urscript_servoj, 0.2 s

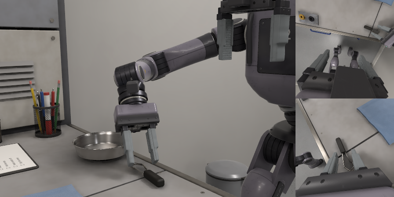R joints 65 36 -72 82 -93 57 -30, 555 -117 37, 23 55 -80, 92 -39 0, 43. L joints 108 17 -86 80 -74 103 -115, 460 74 261, 0 0 -100, 0 -100 0, 94. Torso joints 309. Camera 942 401 278, -61 -78 -17, -79 62 -1
servoj([1.1419, 0.6304, -1.2525, 1.4245, -1.6149, 1.0000, -0.5168]) # right
rq_move(139) # right
servoj([1.8912, 0.3009, -1.4928, 1.3968, -1.2933, 1.7890, -2.0033]) # left
rq_move(0) # left
set_torso([0.309])

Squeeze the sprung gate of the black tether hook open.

servoj([1.1139, 0.6373, -1.2543, 1.4346, -1.6344, 0.9573, -0.5058]) # right
